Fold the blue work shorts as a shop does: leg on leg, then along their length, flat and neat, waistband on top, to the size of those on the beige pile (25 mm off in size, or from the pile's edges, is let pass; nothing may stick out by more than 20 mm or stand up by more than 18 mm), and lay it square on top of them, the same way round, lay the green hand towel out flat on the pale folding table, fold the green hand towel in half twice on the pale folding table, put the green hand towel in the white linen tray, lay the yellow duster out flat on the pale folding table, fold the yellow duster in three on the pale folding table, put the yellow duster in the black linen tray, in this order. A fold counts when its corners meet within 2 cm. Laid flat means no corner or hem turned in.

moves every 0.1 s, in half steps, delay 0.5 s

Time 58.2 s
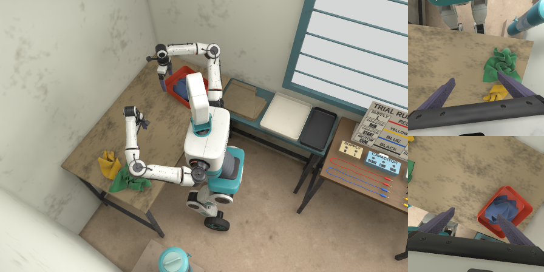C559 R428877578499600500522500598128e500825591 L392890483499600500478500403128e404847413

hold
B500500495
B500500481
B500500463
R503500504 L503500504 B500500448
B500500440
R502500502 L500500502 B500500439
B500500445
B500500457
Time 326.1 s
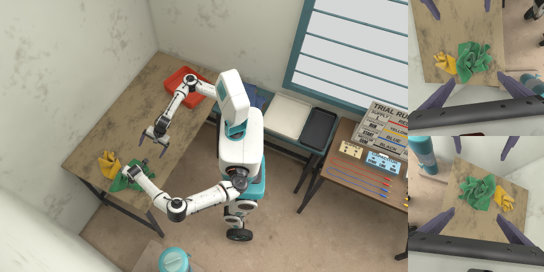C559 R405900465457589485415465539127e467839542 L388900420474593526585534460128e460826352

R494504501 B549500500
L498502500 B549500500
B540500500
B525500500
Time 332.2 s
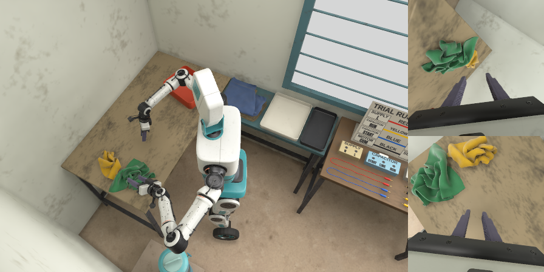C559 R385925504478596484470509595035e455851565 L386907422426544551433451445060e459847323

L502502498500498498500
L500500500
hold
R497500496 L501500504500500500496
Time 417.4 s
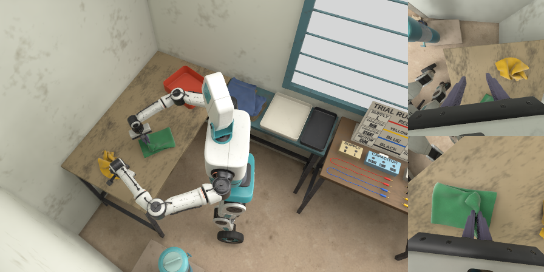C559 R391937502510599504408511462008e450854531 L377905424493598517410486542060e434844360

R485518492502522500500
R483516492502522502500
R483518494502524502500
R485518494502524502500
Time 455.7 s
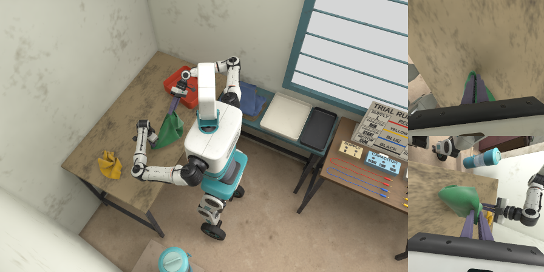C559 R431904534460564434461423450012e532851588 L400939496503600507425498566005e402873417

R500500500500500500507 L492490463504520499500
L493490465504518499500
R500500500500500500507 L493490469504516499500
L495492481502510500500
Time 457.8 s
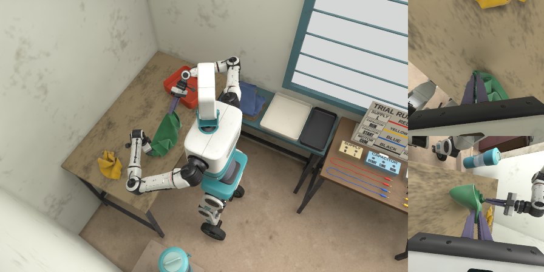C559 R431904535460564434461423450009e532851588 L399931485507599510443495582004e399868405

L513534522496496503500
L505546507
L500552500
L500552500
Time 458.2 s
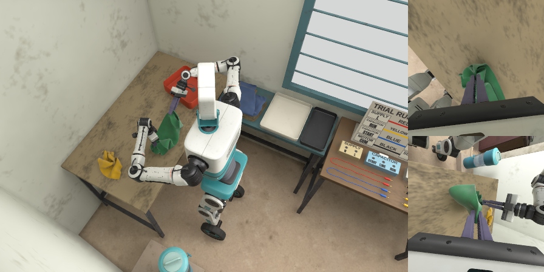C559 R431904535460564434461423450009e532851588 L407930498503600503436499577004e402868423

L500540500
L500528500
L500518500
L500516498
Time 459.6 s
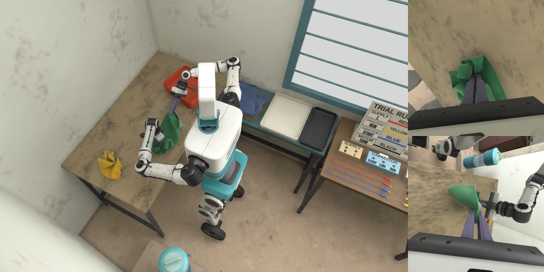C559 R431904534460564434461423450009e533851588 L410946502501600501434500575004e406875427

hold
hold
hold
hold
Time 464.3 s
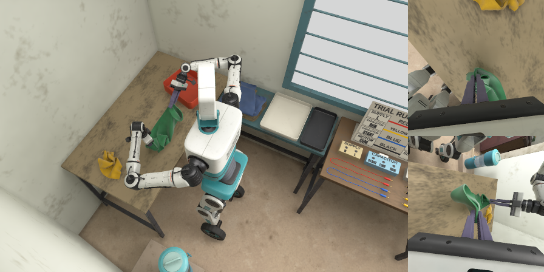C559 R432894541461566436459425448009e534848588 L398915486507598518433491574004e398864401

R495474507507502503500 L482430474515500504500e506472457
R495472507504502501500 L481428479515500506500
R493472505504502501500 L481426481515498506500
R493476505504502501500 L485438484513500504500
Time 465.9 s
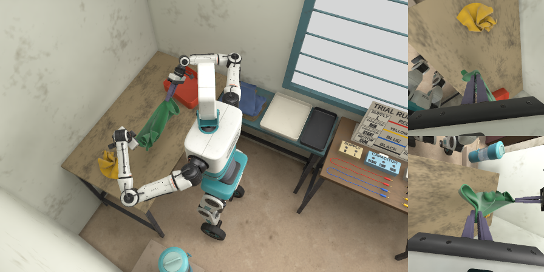C559 R429882544457571444459429442009e532844588 L387879472500590543434468568004e399852378

hold
hold
hold
hold
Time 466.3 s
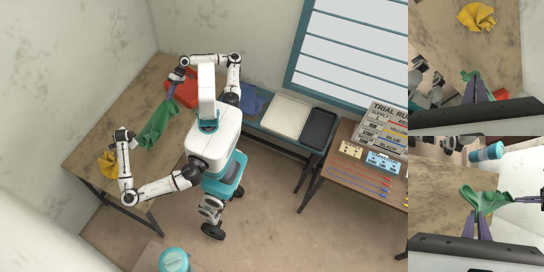C559 R429882544457571444459429442009e532844588 L388879472500590543434468568004e399852378

hold
hold
hold
hold
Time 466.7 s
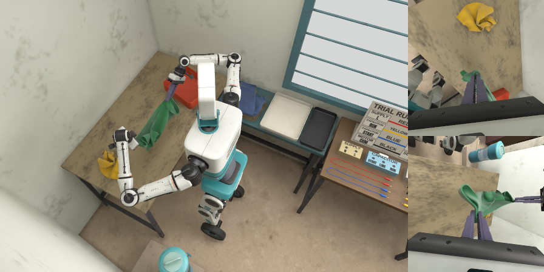C559 R429882544457571444459429442009e532844588 L388879472500590543434468568004e399852378

hold
R503490506500498502490 L497492496503510506500
R506482511 L497484490508522511500
R508476513502498502500 L498480488510528511500
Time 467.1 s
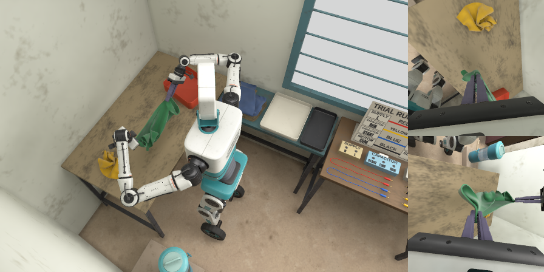C559 R429882544457571444459429442009e532844588 L388879472500590543434468568004e399852378

R506476511505496503500 L500480488508528511500
R506478513 L499480490508528511500
R506478513502496502500 L498482488508528511500
R508476513502496502500 L496480486508526511500
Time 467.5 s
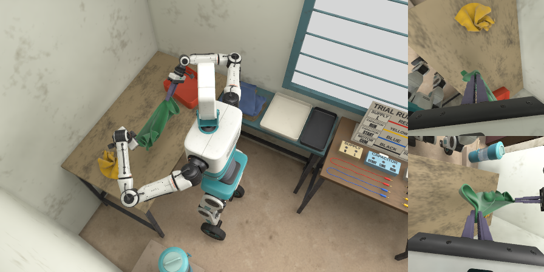C559 R429880545457570443460429442009e533844588 L387877471500589545441463572004e400852376

R506476513502498502500 L496480486508526511500
R508478515504498501500 L496480486508526511500
R508478515504498501500 L496482486508526513500
R509478517502498502500 L496482486508526513500
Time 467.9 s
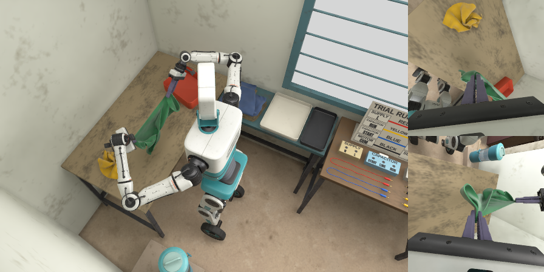C559 R431875548457570444464429440007e534843588 L387873469504586551461454580004e402853372

R509478517502498502500 L496482486506524511500
R506486513 L496488488503514506500
hold
R501500508504502499500
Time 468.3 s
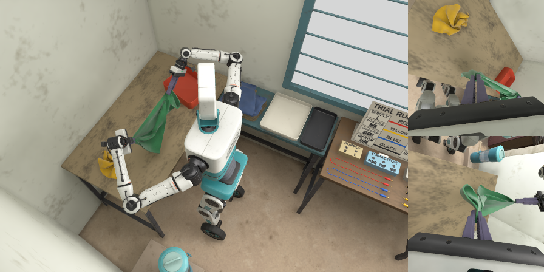C559 R432870550457570444466429438007e534842588 L387869467507583556482446582004e403853369

hold
hold
hold
hold
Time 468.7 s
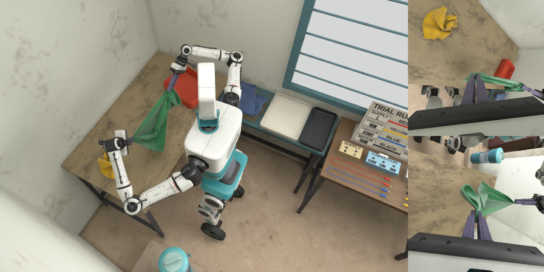C559 R433867551457570443469429437008e534841588 L387866466511581558495442581005e403853369

hold
R503502508
hold
hold
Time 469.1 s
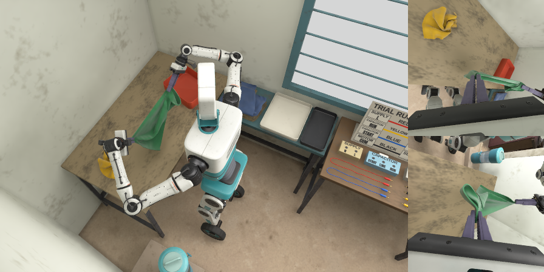C559 R433867551457570443469429437007e534841588 L387866466511581558495442581005e403853369

hold
hold
hold
hold
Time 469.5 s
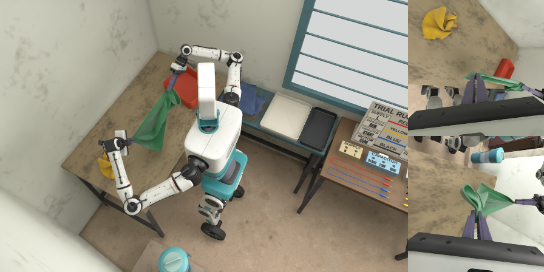C559 R433867551457570443469429436007e534841588 L387866466511581558495442581005e403853369

hold
hold
hold
hold
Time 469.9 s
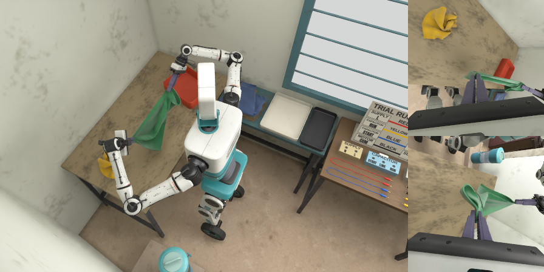C559 R433867551457570443469429436007e534841588 L387866466511581558495442581005e403853369

hold
hold
R498526502503508495500 L495526497494488499500
R493550495505512493500 L496550503490480498500
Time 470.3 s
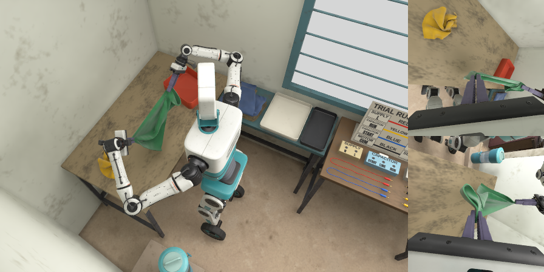C559 R433867551457570443469429436008e534841588 L387866466511581558495442581005e403853369

R491560493507516493500 L499560506489476496500e505508493
R491560493507516495500 L499558508491476495500
R491558495505514495500 L499556508491478497500
R490560498503512493500 L496554511492482499500
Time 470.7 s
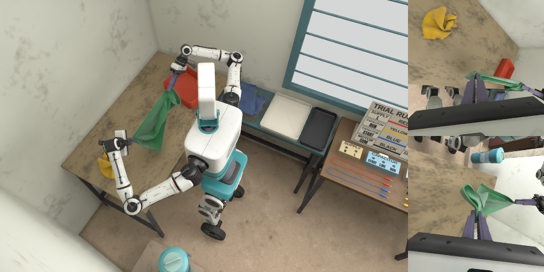C559 R432869550457571444467430437007e534842588 L387868466510581557493443582005e403854368

R484560502503512493500 L490552514492482499500
R481558505505510493500 L486550516494484499500
R479558505505510493500 L486548514494484499500
R477556507503512493500 L484550515494484501500
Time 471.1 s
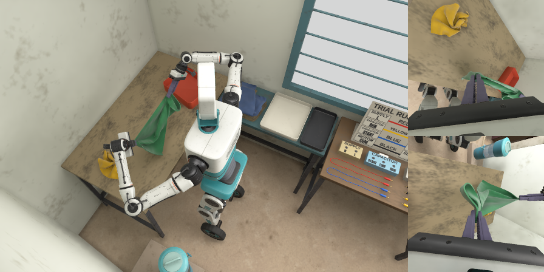C559 R430881549454574451458434438007e535843588 L387881468503585553478449583004e404857368

R477556509503510493500 L482548517496486501500
R479556509505508495500e476506502 L480548517498488500500
R477554511505506495500 L476548516500488500500e499514510
R476552514505506495500 L474548516500488500495
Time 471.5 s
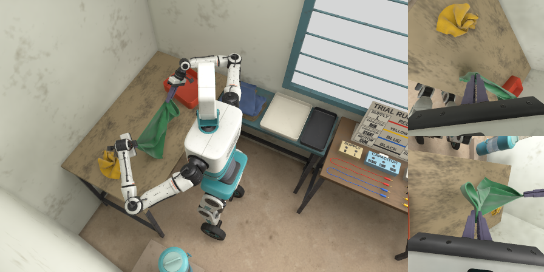C559 R426894549455578456451437440007e531846588 L385892471498587549468453582004e404860371

R475552512505506493500 L474546518500488502500
R475554512505508493500 L474544518500488502500
R477554511505508495500 L476536516500488500500
R479554511505506495500 L478532513500488500500
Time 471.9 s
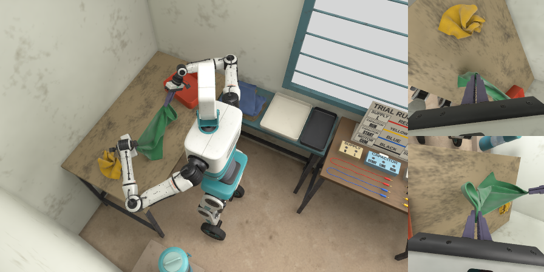C559 R421906551455581461445441441007e526848588 L380902475494588547460455580004e403864374

R481558511505506495500 L482526515502490500500
R481564509505508495500 L484522515502492498500
R483564509505510495500 L486520512501492496500
R485560508503510495500 L488518512501492496500
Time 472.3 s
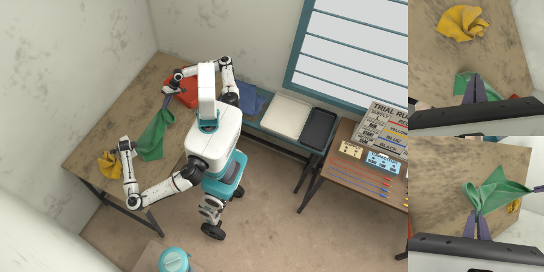C559 R416918554457584466440445442007e519851588 L375912479489588546453455576003e403867378

R489548508503508495500 L489512508502492498500
R493536505503508495538 L493508505500494498500
R496518503503506495500
L498500500500498500500
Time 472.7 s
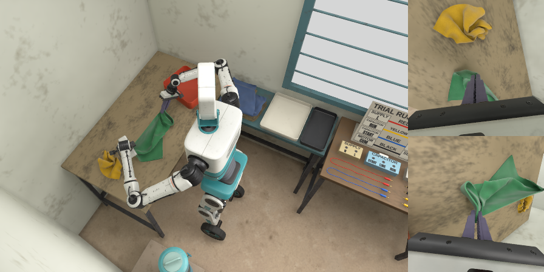C559 R412931556459586471435450444007e512855586 L371917482488588546448455572003e403870381

hold
hold
hold
R500494500
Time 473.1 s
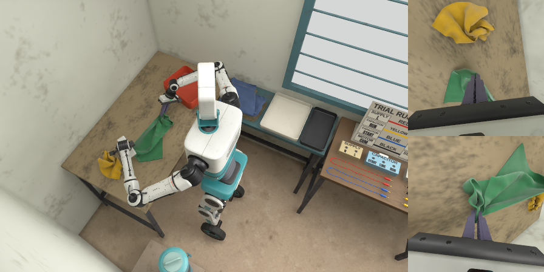C559 R410939557460588474430453446012e508858585 L370919483488588545444456570003e403871383

R507472507499508494500e501478504
R516446514500518486500
R522432515500522484500
R526434510500520484500
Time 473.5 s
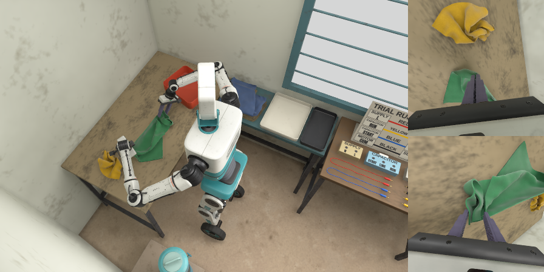C559 R410939557461588475430453446045e508858585 L369919483487588546444456570003e403871383

R521454503500518486500
R515478494499518490500
R512490486499518492500
R511492482501518492500
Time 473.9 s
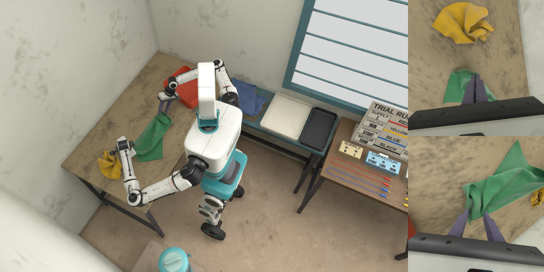C559 R413929559465591479421459454045e509852586 L369919483487588546444456570003e403871383

R510492474501516492500
R510492470501516492500
R509492466501518492500
R506494461501518492500
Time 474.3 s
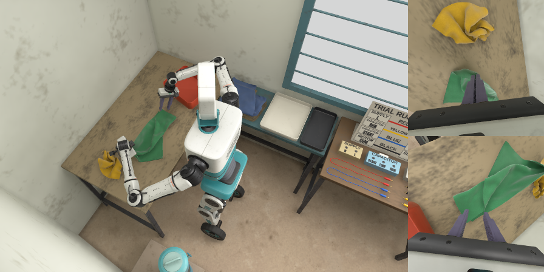C559 R417923558469594483413465466045e510849587 L369919483487588546444456570003e403871383

R505496455501516492500
R503496451501516492500e464488491
R502496445501518494500
R501496437501518492500
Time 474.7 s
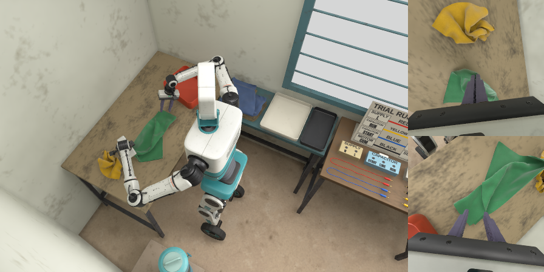C559 R419921552473595487407471478045e507847586 L369919483487588546444456570003e403871383

R500496431501516492500
R497498426501516492500
R496498418501518492500
R493498412501518494500
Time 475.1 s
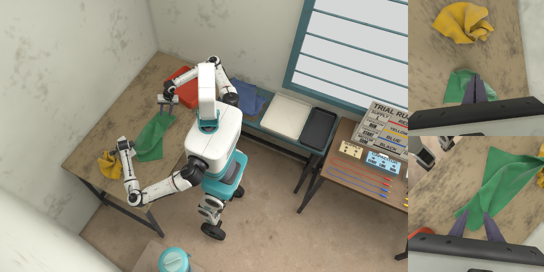C559 R419920542477597491403476491045e500846584 L369919483487588546444456570003e402872383

R492500406499518494500
R492500408499516492500
R493500440499510496500
hold
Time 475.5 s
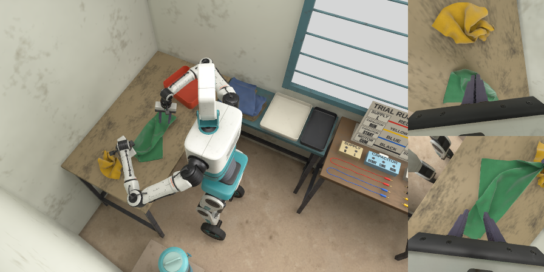C559 R419919526482598495402482503045e487845579 L369919483487588545444456570003e402872383

hold
hold
L500500500
R499508490500504498500
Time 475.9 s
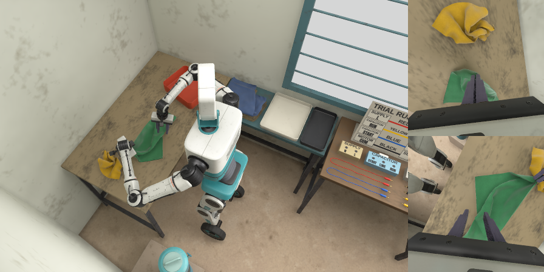C559 R417919508486599497402487514045e473846569 L369919483487588546444456570003e402872383

R495534464499516496500
R489556443501528494503
R490562435501534494500
R489558441499534496500
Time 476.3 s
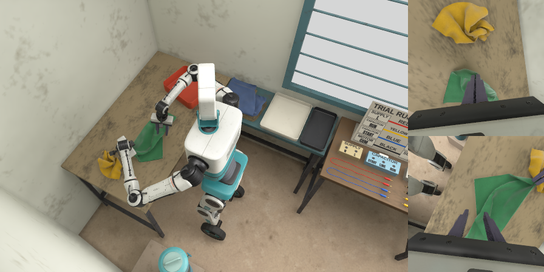C559 R417919508486599497402486514045e473846569 L369919483487588546444456570003e402872383

R490554447499534496496
R491552453499532494500
R490548457499526496500
R490544463502522498500
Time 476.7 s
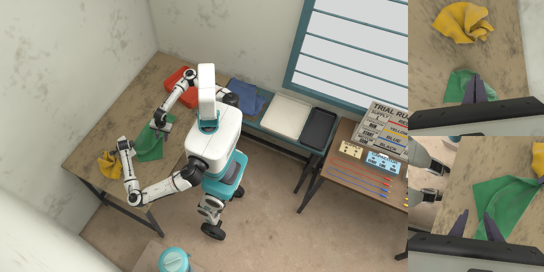C559 R415929498490599499406490532048e465852560 L369919483487588545444456570003e402872383

R491538469502520498500
R495532479502518498500
R497526490e496508484
R498520498
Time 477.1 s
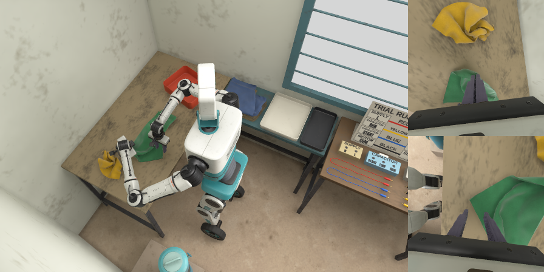C559 R413941487494600501415494553044e458859548 L369919483487588545444456570003e402872383

R500514500
R502510500
R500506500
R500504500500500500492
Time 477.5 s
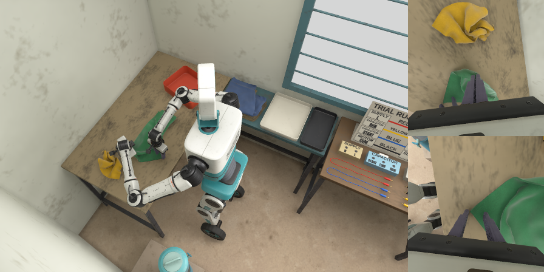C559 R412948482496600503422495563044e456864541 L369919483487588546444456570003e402872383

hold
R498502502500500500490
R496502503
R495502505500500500490
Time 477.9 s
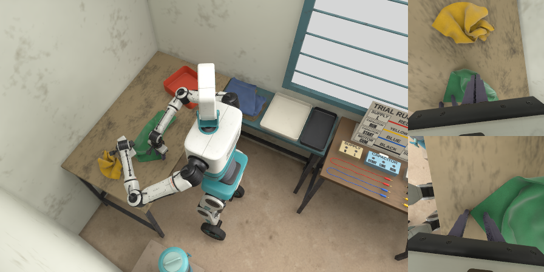C559 R412950482495600503422494563044e456864541 L370919483487588546444456570003e402872383

R493502505500500498490
R491502507498500498490
R493502507498500500490
R493502507500500500490
R493502507
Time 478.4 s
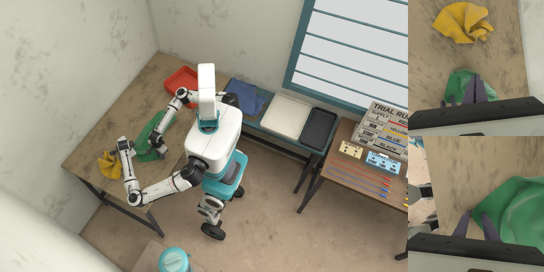C559 R411950483495600504422494563029e456864541 L370919483487588546444456570003e402872383

R493502507500500500495
hold
R497502505
hold
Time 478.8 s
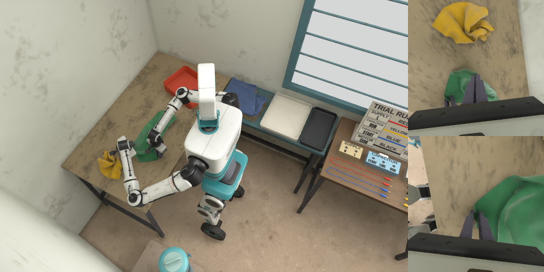C559 R409950484495600503422494563008e456864541 L370919483487588546444456570003e402872383

hold
hold
R505482495498510500500 L498490502500506502500
R511460490494518503500 L499478504501514506500
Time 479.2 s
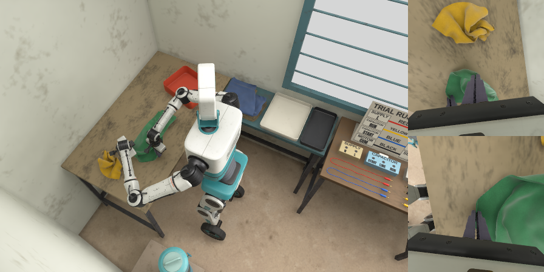C559 R408950485495600503422494563005e456864541 L370919483487588546444456570003e402872383

R512448488492522503500 L499470506501516506500
R514446488492522503500 L501470506501516506500
R514444486492522503500 L499468506499516508500
R514442486492522501500e502472516 L499466506499518508500
R514440488492522501500 L501462506501518506500
